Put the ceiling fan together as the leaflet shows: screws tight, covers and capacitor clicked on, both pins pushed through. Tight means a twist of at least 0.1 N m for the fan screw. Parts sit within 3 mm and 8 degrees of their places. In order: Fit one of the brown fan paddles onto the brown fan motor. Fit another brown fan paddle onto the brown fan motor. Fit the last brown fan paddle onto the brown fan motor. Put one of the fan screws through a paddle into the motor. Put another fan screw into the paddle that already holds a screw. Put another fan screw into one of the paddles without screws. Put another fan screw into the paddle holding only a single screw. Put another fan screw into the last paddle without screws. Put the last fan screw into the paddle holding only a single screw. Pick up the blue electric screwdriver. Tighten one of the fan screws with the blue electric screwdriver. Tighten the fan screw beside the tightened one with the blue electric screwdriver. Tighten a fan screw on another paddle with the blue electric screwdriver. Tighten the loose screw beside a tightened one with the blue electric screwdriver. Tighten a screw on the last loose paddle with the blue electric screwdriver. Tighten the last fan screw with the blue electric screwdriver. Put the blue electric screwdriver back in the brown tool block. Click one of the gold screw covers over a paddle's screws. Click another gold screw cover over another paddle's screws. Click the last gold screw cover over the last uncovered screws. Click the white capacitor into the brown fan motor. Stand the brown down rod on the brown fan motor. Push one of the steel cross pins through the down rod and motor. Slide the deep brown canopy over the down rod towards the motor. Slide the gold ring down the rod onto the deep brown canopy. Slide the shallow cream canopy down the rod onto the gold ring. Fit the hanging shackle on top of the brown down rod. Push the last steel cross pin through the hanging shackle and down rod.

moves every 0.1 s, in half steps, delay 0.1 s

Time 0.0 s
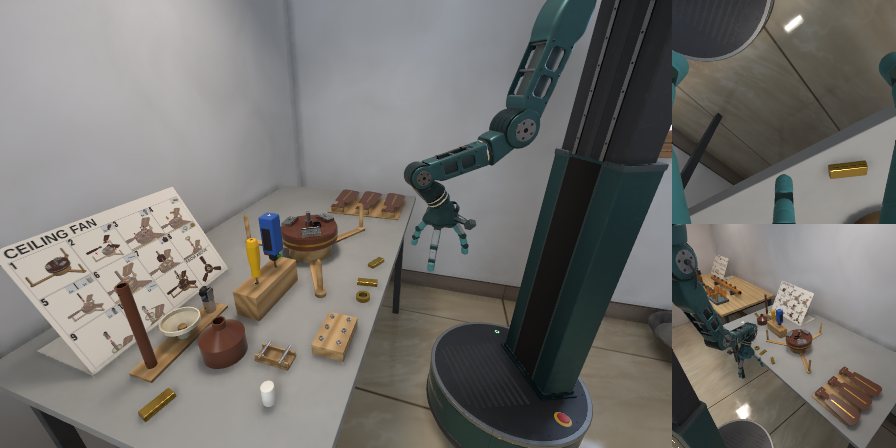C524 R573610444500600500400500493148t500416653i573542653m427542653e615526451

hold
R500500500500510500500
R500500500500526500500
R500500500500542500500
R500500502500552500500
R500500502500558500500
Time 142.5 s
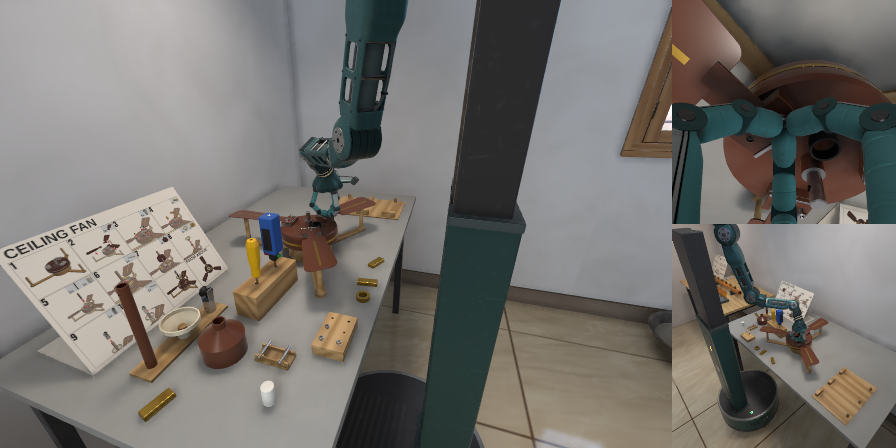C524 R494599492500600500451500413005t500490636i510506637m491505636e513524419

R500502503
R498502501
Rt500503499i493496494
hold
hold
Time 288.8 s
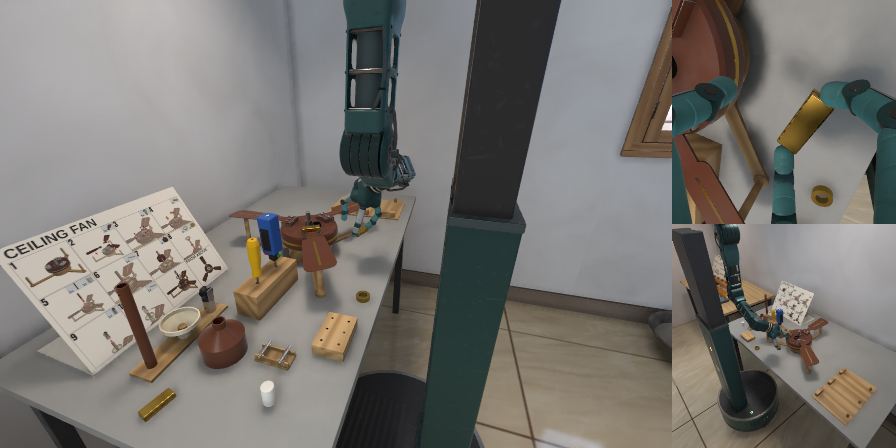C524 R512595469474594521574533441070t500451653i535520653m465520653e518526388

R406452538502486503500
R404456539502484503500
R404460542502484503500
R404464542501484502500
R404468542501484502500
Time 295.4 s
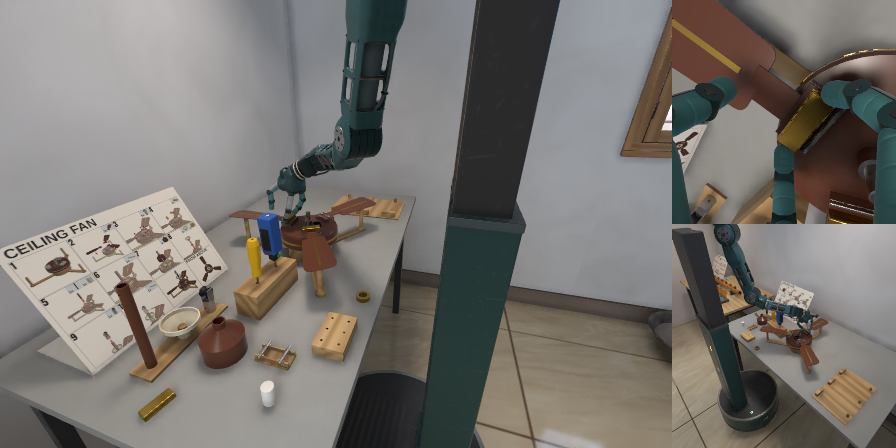C524 R456595491467594513589535470070t500451653i536521653m465520653e514524420

R500496500i495497499m505497499
Ri498499500m502499500
Rt500499500i501500500m499500500
Rt500498500i501501500m499501500
Rt500497500i502501500m498501500
Rt500497500i503501500
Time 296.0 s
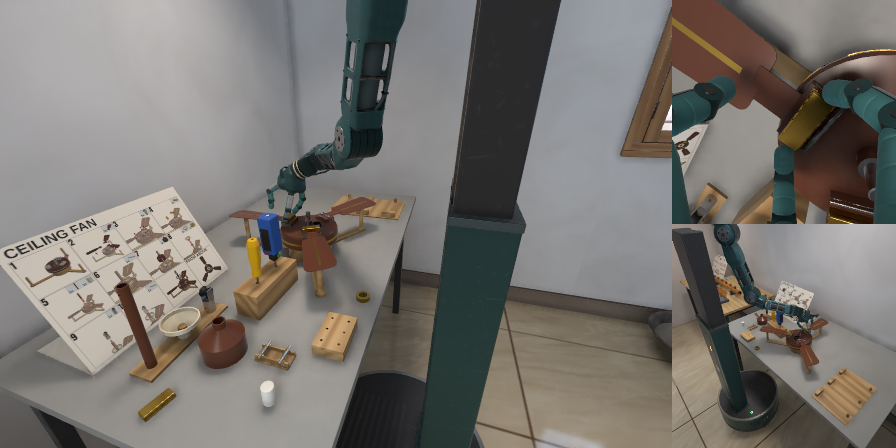C524 R456594491467594513589535470074t500449653i537522654m463521654e514524420

Rt500494500i506504499m494503499
Rt500494500i509505499m490506499
Rt500497500m492505499
Rt500501500
Rt500503500
hold
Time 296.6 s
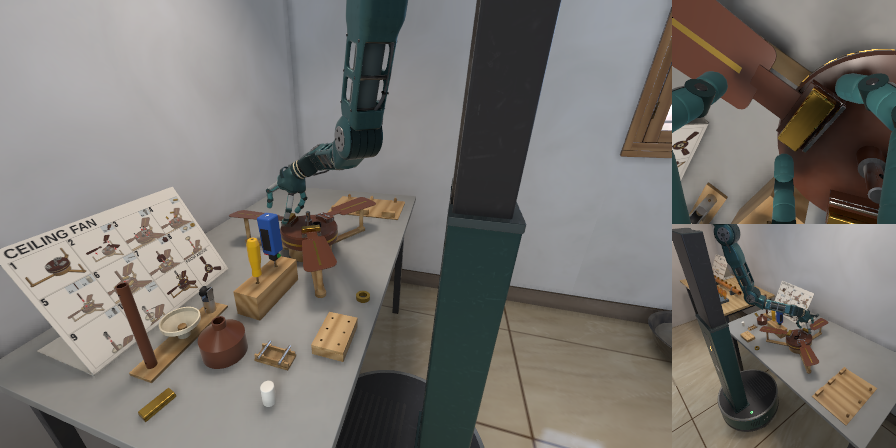C524 R456594491467594513589535470091t500446653i546527653m454527653e514524420

hold
hold
R499474498t500503500i498499500m502499500
R495446494502498499500i496498500m504498500
R479430476504492499500t500511499i486492498m514492498
R461428454506486498500t500501500i499499500m501499500
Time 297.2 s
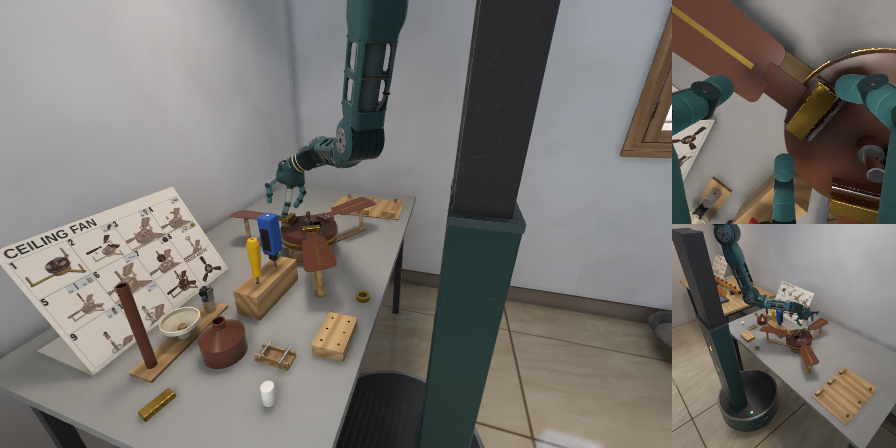C524 R455585489467594514590535473080t500451653i542524652m459524652e515525417

R447436435508480497500t500499500i501501500m499501500
R440450423508474497500t500497500
R438464414509470496500
R440472413511468494500
R441478407511466494500
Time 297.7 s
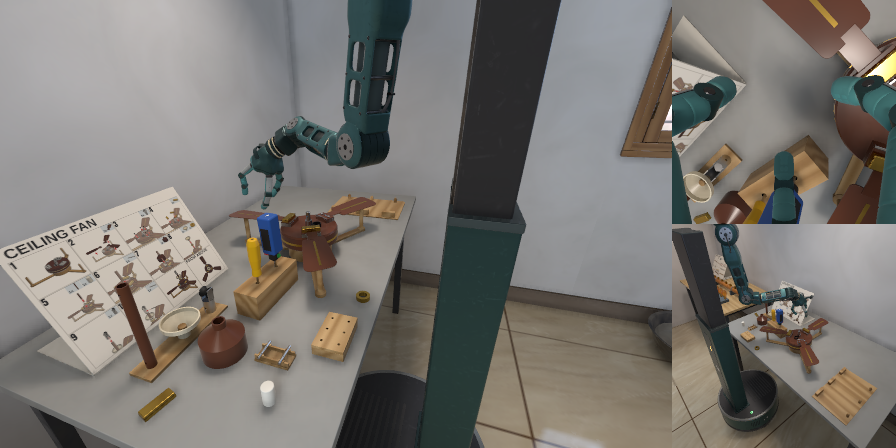C524 R440573469468594515595532497081t500451652i542525652m458524652e516526408

R440480403511466494500
R444484402512464496500
R450486403512464496500
R458490407511464494500
R462490409511464494500
